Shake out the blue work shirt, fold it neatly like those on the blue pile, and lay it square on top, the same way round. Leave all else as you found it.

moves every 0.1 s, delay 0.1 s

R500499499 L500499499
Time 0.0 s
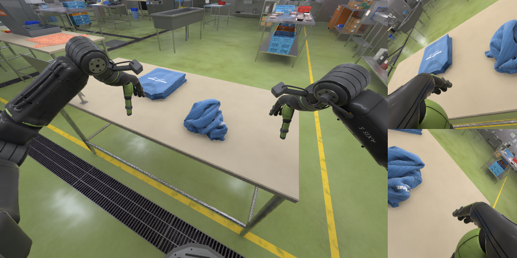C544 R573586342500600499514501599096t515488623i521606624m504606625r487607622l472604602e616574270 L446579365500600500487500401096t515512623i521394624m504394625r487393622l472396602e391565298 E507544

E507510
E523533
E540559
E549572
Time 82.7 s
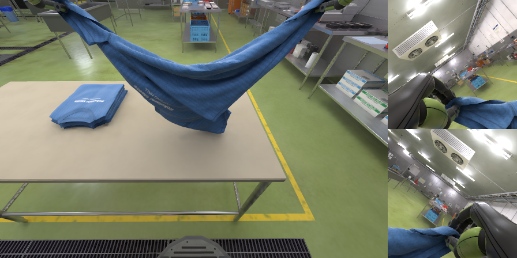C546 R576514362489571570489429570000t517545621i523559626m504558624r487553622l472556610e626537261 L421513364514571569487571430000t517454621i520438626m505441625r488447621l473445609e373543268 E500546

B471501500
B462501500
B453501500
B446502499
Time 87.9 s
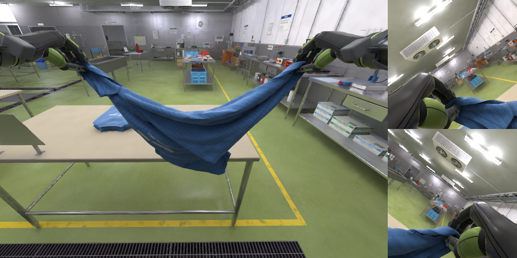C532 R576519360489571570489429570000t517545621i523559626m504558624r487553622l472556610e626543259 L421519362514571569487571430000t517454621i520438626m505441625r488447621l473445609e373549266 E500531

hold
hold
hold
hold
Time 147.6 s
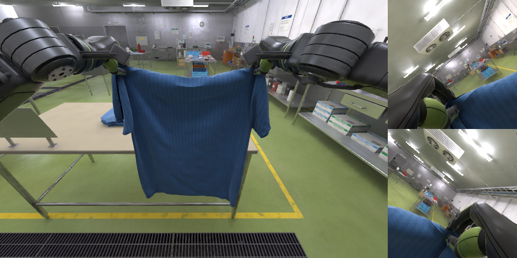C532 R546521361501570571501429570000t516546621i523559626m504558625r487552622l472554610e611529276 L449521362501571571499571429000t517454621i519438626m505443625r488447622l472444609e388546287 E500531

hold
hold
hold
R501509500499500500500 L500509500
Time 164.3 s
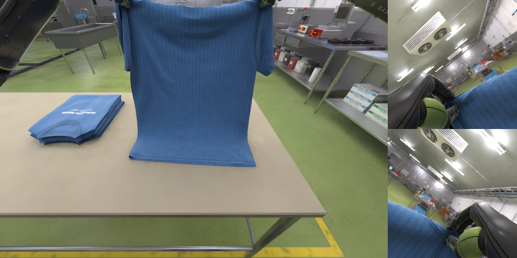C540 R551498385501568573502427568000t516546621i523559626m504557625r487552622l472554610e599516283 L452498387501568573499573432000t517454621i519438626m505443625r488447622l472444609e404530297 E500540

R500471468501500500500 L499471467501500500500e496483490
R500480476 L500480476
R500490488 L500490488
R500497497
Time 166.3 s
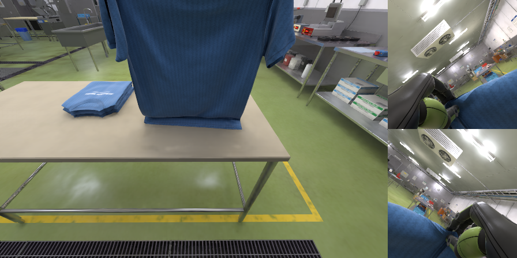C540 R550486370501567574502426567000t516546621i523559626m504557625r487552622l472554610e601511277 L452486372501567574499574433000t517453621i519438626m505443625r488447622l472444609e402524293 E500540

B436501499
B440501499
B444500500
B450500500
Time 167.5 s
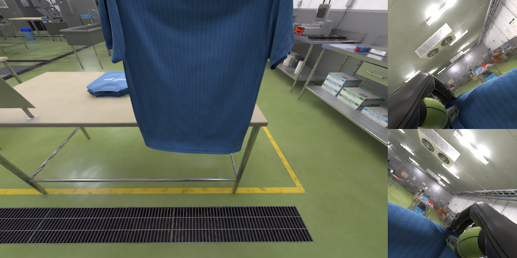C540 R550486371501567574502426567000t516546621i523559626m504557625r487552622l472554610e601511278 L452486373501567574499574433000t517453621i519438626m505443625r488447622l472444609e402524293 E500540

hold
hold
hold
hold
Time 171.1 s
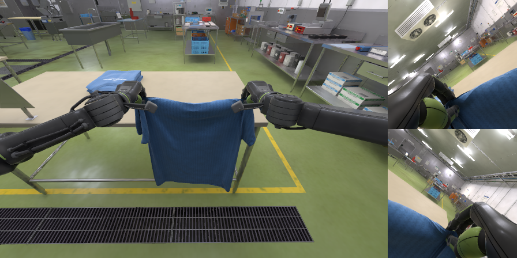C540 R550571372501579561501439579000t516546621i523559626m504557625r487552622l472554610e614544281 L452571374501579561499561421000t517454621i519438626m505443625r488447622l472444609e386562287 E500540

R500499515 L500499515
R500500526 L501500526
R500501534 L501501534
R500503538 L500503537
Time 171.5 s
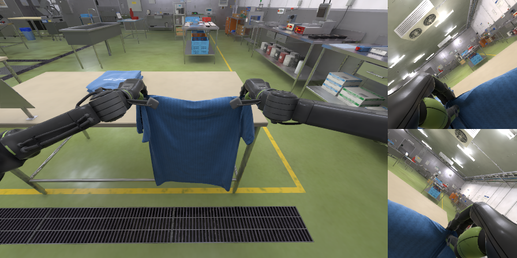C540 R550571379501579561501439579000t516546621i523559626m504557625r487552622l472554610e612544285 L452571381501579561499561421000t517454621i519438626m505443625r488447622l472444609e388563290 E500540

R500504538 L500504537e518500516
R500504536 L500504537e519498516
R500505536 L500504536e521501516
R500508539 L500507538e524501517
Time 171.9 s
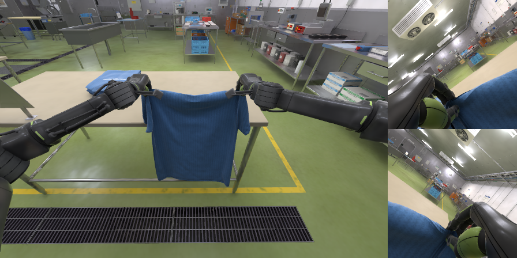C541 R551573396501579561501439579000t516546621i523559626m504557625r487552622l472554610e604545292 L452573397501579561499561421000t517454621i519438626m505443625r488447622l472444609e396563296 E500540

R501510541 L501511542
R501514537501500500500 L501513538
R500516530 L500517529
R500522513500500500500 L500522513500500500500
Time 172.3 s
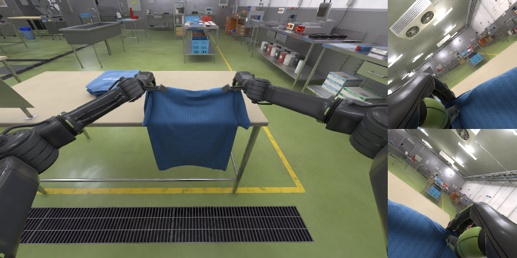C541 R551578413501579561501439579000t516546621i523559626m504557625r487552622l472554610e592548300 L452578415501579561499561421000t517454621i519438626m505443625r488447622l472444609e408563303 E500540

R500526496498500500500 L500526496498500500500
R501530484497500500500e507509497 L500531484497500500500
R501534478496500500500e511511495 L499534478496499500500
R500534476495500500500 L500534476495499500500
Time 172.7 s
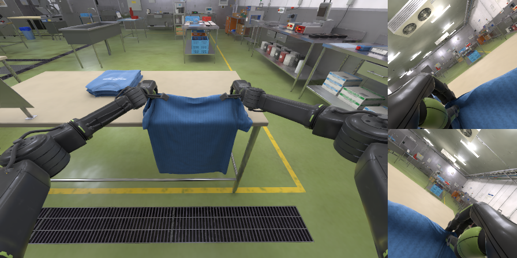C541 R551590414501581559501441581000t516546621i523559626m504557625r487552622l472554610e591554301 L452590416501581559499559419000t517454621i519438626m505443625r488447622l472444609e410569303 E500540

R500532477494500500500 L500531477494500500500e489511491
R500524480495500500500 L500524480495500500500e491506493
R500517484496500500500 L500517484496500500500
R500508490497500500500 L500508490497500500500
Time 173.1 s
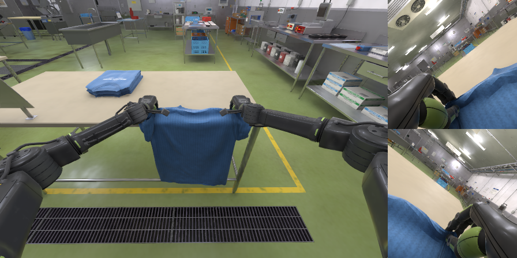C541 R551604405501585552501448585000t516546621i523559626m504557625r487552622l472554610e596558299 L452604406501585552499552415000t517454621i519438626m505443625r488447622l472444609e404574299 E500540

R500502496 L500502496
hold
hold
hold
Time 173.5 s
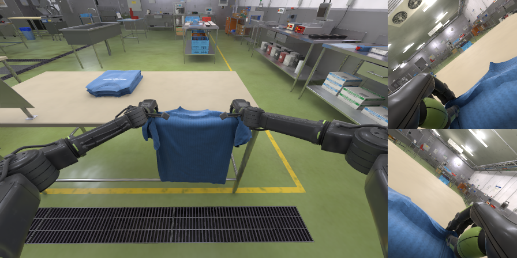C541 R551607402501587550501450587000t516546621i523559626m504557625r487552622l472554610e597559298 L452607404501587550499550413000t517454621i519438626m505443625r488447622l472444609e403575298 E500540

hold
hold
hold
hold
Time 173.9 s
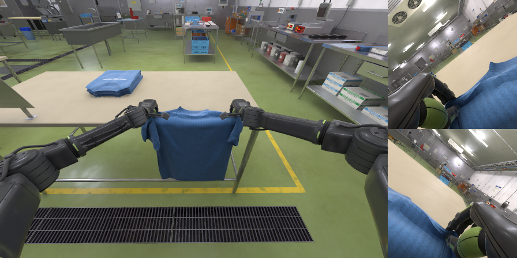C541 R551607402501587550501450587000t516546621i523559626m504557625r487552622l472554610e597558298 L452607404501587550499550413000t517454621i519438626m505443625r488447622l472444609e403575298 E500540

hold
hold
hold
hold
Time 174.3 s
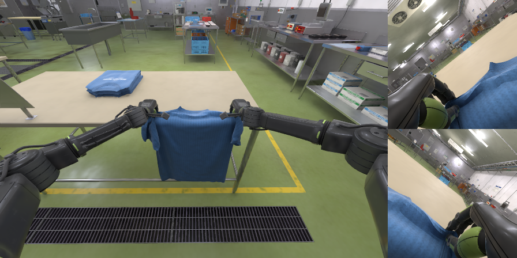C541 R551607402501587550501450587000t516546621i523559626m504557625r487552622l472554610e597558298 L452607404501587550499550413000t517454621i519438626m505443625r488447622l472444609e403575298 E500540

hold
hold
hold
hold
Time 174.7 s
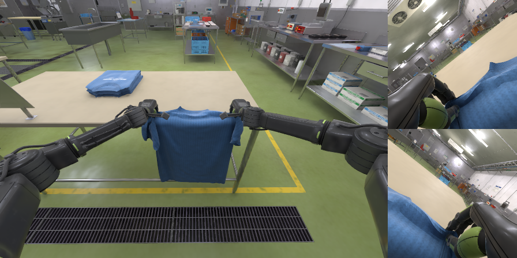C541 R551607402501587550501450587000t516546621i523559626m504557625r487552622l472554610e597558298 L452607404501587550499550413000t517454621i519438626m505443625r488447622l472444609e403575298 E500540

hold
hold
hold
hold
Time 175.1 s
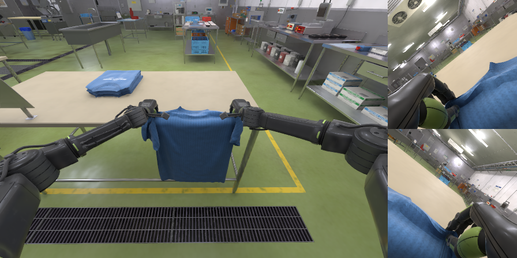C541 R551607402501587550501450587000t516546621i523559626m504557625r487552622l472554610e597558298 L452607404501587550499550413000t517454621i519438626m505443625r488447622l472444609e403575298 E500540

hold
hold
hold
hold
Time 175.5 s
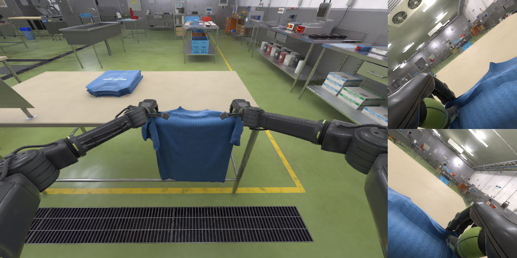C541 R551607402501587550501450587000t516546621i523559626m504557625r487552622l472554610e597558298 L452607404501587550499550413000t517454621i519438626m505443625r488447622l472444609e403575298 E500540

hold
hold
hold
hold
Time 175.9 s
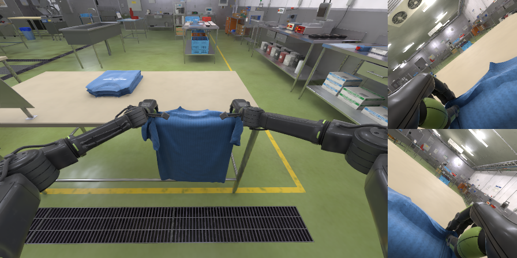C541 R551607402501587550501450587000t516546621i523559626m504557625r487552622l472554610e597558298 L452607404501587550499550413000t517454621i519438626m505443625r488447622l472444609e403575298 E500540

hold
hold
hold
hold
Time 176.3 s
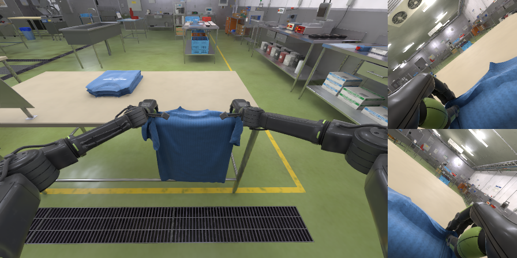C541 R551607402501587550501450587000t516546621i523559626m504557625r487552622l472554610e597558298 L452607404501587550499550413000t517454621i519438626m505443625r488447622l472444609e403575298 E500540

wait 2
R500499504 L500499501
R500499511 L500500503
R500500517 L500500505
R500501521 L500500507
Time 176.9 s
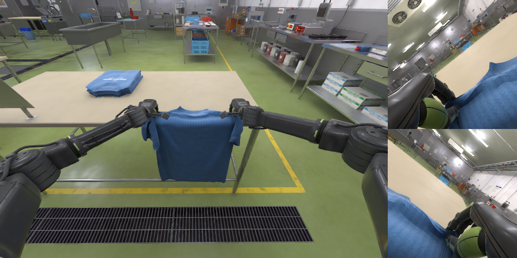C540 R551607405500587550501450587000t516546621i523559626m504557625r487552622l472554610e595559299 L452607404500587550499550413000t517454621i519438626m505443625r488447622l472444609e404575299 E500540

R500501519 L500500506
R500499513 L500500504
R501498506
hold
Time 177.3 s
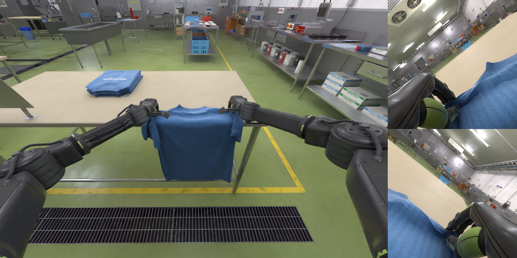C541 R551608413500587550501450587000t516546621i523559626m504557625r487552622l472554610e588559303 L452608407501587550499550413000t517454621i519438626m505443625r488447622l472444609e406575300 E500540

hold
R500499499
hold
B502500500
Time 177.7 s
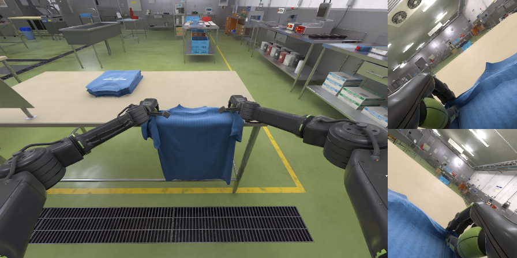C541 R551608413501587550501450587000t516546621i523559626m504557625r487552622l472554610e587559303 L452608407501587550499550413000t517454621i519438626m505443625r488447622l472444609e406575300 E500540

B509500500
L500499500 B517500500
B526500500
B534500500
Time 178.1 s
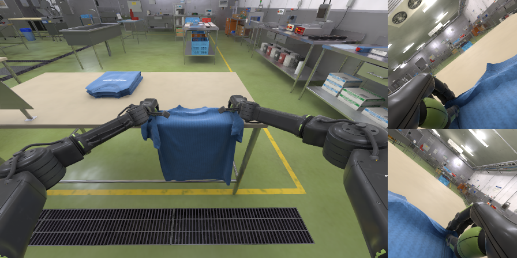C540 R551607414500586550501450586000t516546621i523559626m504557625r487552622l472554610e587560305 L452607408501586550499550414000t517454621i519438626m505443625r488447622l472444609e406575301 E500540

B540500500
B545500500
B550500500
B554500500
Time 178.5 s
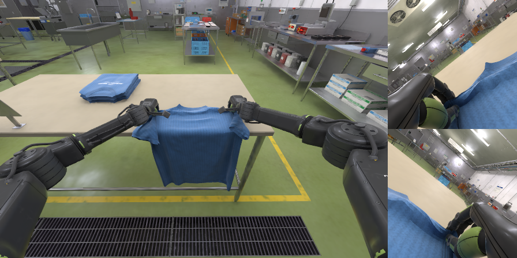C540 R551608414501587550501450587000t516546621i523559626m504557625r487552622l472554610e587560304 L452608408501587550499550413000t517454621i519438626m505443625r488447622l472444609e407575301 E500540

B556500500
B556500500
B555500500
B553500500
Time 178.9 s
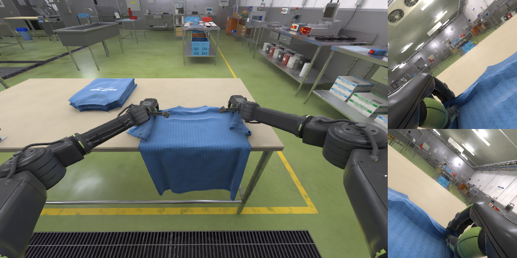C541 R551608414501587550501450587000t516546621i523559626m504557625r487552622l472554610e587560303 L452608407501587550499550413000t517454621i519438626m505443625r488447622l472444609e406575300 E500540

B550500500
B546500500
B541500500
B534501500
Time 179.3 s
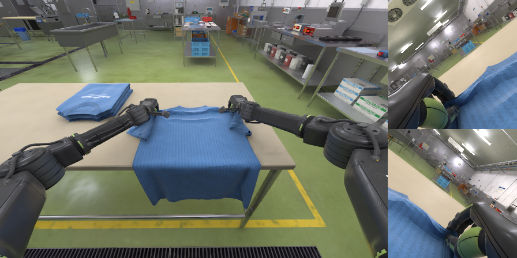C541 R551608413501587550501450587000t516546621i523559626m504557625r487552622l472554610e588559303 L452608407501587550499550413000t517454621i519438626m505443625r488447622l472444609e406575300 E500540

B525501500
B517500500
B509499500
hold
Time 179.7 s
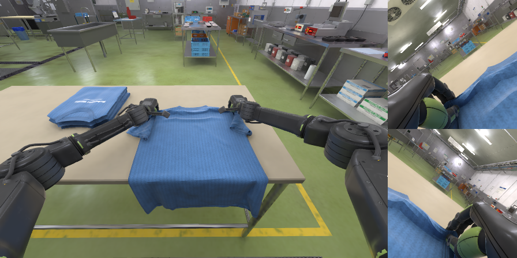C541 R551608413501587550501450587000t516546621i523559626m504557625r487552622l472554610e588559302 L452608406501587550499550413000t517454621i519438626m505443625r488447622l472444609e406575299 E500540

hold
hold
hold
hold
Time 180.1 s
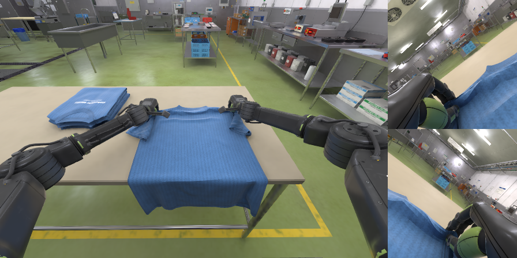C540 R551607413500586550501450586000t516546621i523559626m504557625r487552622l472554610e588559303 L452607407501586550499550414000t517454621i519438626m505443625r488447622l472444609e406575300 E500540

hold
hold
hold
hold
hold
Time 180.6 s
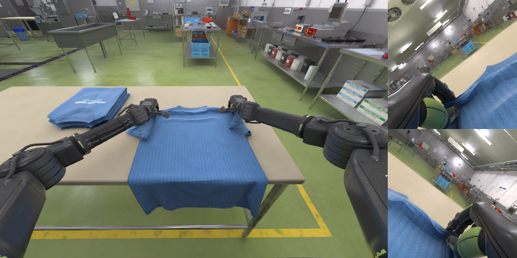C541 R551608413501587550501450587000t516546621i523559626m504557625r487552622l472554610e587559303 L452608407501587550499550413000t517454621i519438626m505443625r488447622l472444609e406575300 E500540

R500499495 L500499495
R500499490 L500499490
R500498488 L500498488
R500498488 L500498489
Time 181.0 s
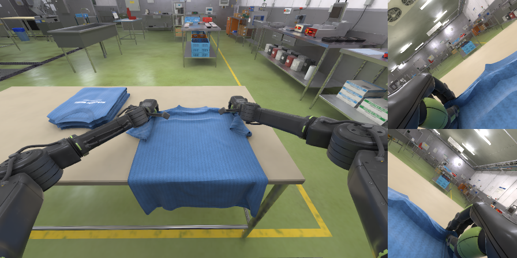C541 R551608411501587550501450587000t516546621i523559626m504557625r487552622l472554610e589559302 L452608405501587550499550413000t517454621i519438626m505443625r488447622l472444609e405575299 E500540

L500499493
hold
R500499499
hold
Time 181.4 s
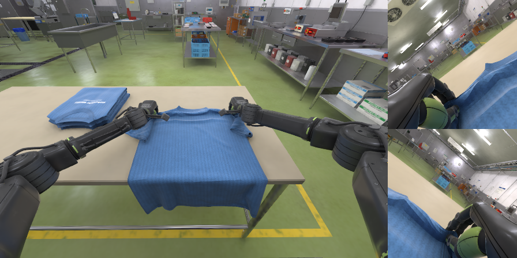C541 R551608409501587550501450587000t516546621i523559626m504557625r487552622l472554610e592559301 L452608403501587550499550413000t517454621i519438626m505443625r488447622l472444609e403576298 E500540

hold
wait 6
B506500500
B517499500
B530499501
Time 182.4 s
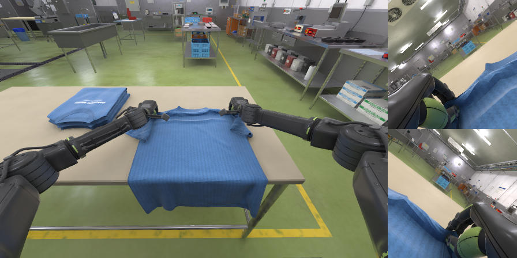C540 R551607409501586550501450586000t516546621i523559626m504557625r487552622l472554610e592559302 L452607403501586550499550414000t517454621i519438626m505443625r488447622l472444609e403576299 E500540

B540499501
R500502503 B545499501
B544499501
B537499501
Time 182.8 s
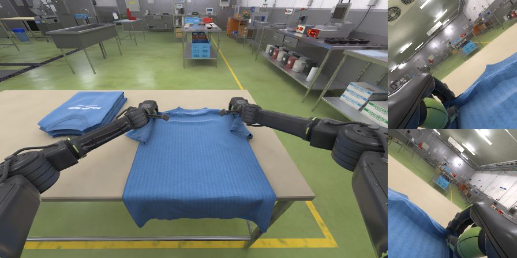C541 R551608409501587550501450587000t516546621i523559626m504557625r487552622l472554610e591559301 L452608403501587550499550413000t517454621i519438626m505443625r488447622l472444609e403576298 E500540

B527499500
B514500500
hold
hold
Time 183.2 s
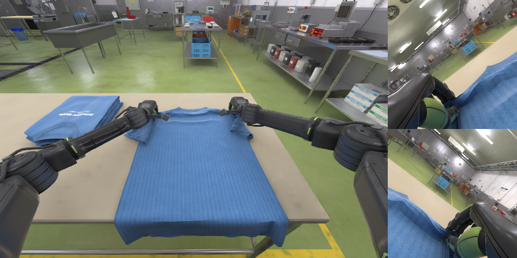C541 R551608408501587550501450587000t516546621i523559626m504557625r487552622l472554610e592559299 L452608402500587550499550413000t517454621i519438626m505443625r488447622l472444609e402575296 E500540

hold
hold
hold
hold
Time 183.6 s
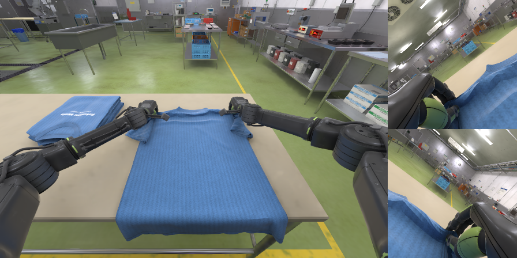C540 R551607409501587550501450586000t516546621i523559626m504557625r487552622l472554610e592559301 L452607403501586550499550414000t517454621i519438626m505443625r488447622l472444609e403576298 E500540

hold
hold
hold
hold
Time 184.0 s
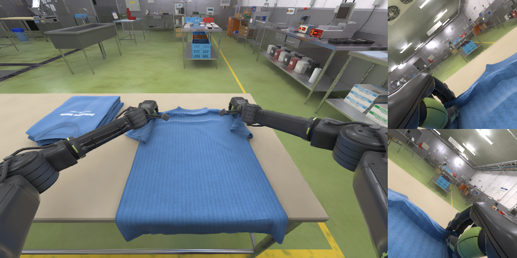C541 R551607409501587550501450587000t516546621i523559626m504557625r487552622l472554610e592559301 L452608403501587550499550413000t517454621i519438626m505443625r488447622l472444609e403576298 E500540

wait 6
L500498499
R500498499e499502501 Le501502501
Re500504500 Le500505502
Re500506500 L500498499e499507502
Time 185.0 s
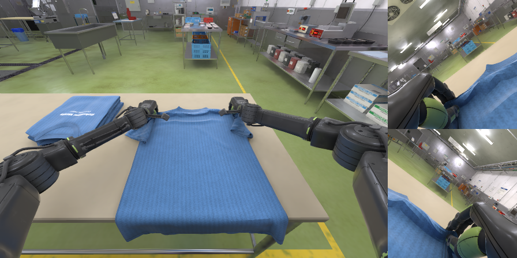C541 R551607409501587550501450587000t516546621i523559626m504557625r487552622l472554610e592559301 L452607403501587550499550413000t517454621i519438626m505443625r488447622l472444609e403576298 E500540

Re501507500 Le499508502
Re500506500 Le500508502
Re500507500 L500499499e500509502
Re500507500 Le500507502
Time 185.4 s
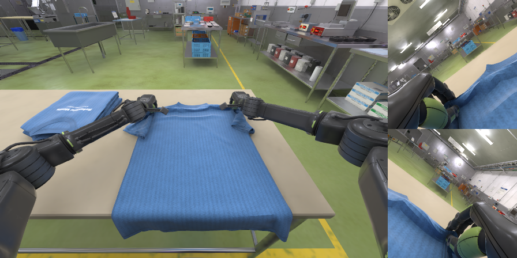C541 R551600409501587550501450587000t516546621i523559626m504557625r487552622l472554610e592554301 L452600403500587550499550413000t517454621i519438626m505443625r488447622l472444609e402572299 E500540

R500500499 L500500499
Re499503500 Le501503501
R500499499
hold
